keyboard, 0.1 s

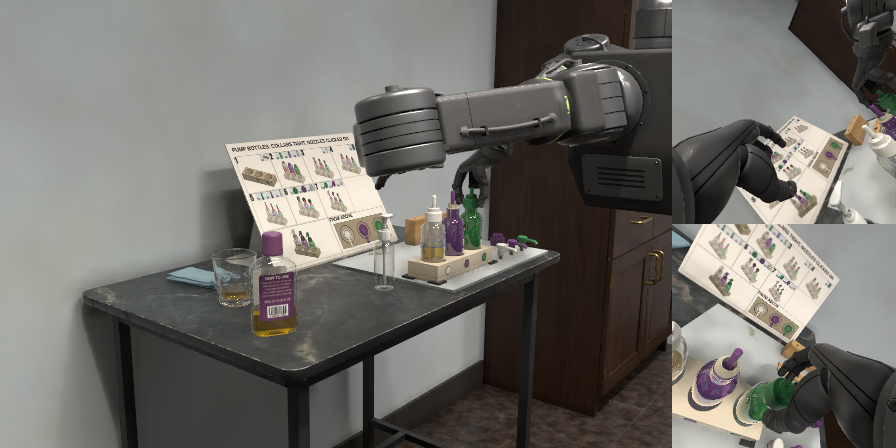R 284 252 1457, -1 100 -2, -58 1 82, 44, tips 13 11 104, 20 68 106, 5 67 105, -8 34 56, -18 33 50. L 82 175 1279, -8 77 64, 8 64 -76, 25, tips 6 -21 104, 17 -79 105, 5 -37 53, -9 -36 47, -17 -35 42. Base. Camera 397, 0 20 98, 100 1 0

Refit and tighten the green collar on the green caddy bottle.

R> w1 e9
